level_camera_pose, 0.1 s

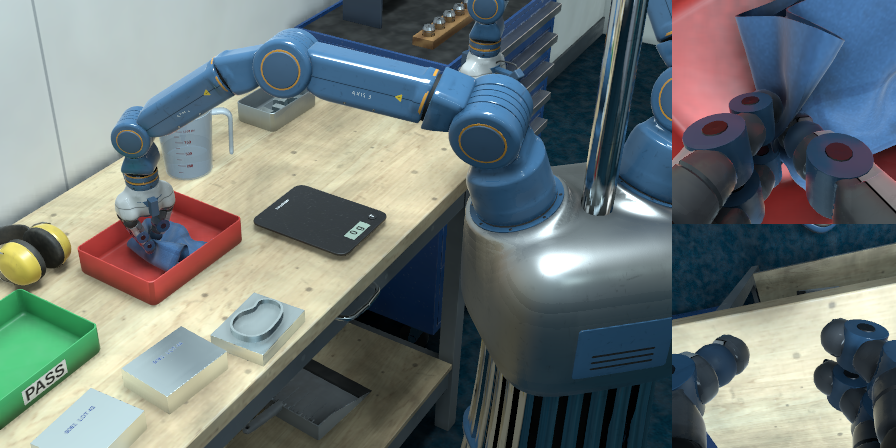R 273 896 1750, 0 100 0, -74 0 -67, 40, tips 0 -32 116, 15 30 117, -15 30 118. L -351 1034 1509, 0 100 0, 84 0 55, 0, tips 0 7 118, 16 -10 120, -16 -9 120. Camera 1093, -1 56 83, 100 1 0
R568724687500600500426500433040t500500500i500500500m500500500 L412758627500600500584500555000t500500500i500500500m500500500

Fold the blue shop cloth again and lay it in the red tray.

Rt500501500 L410762623500600500584500555000t500494496i499504498m501502499
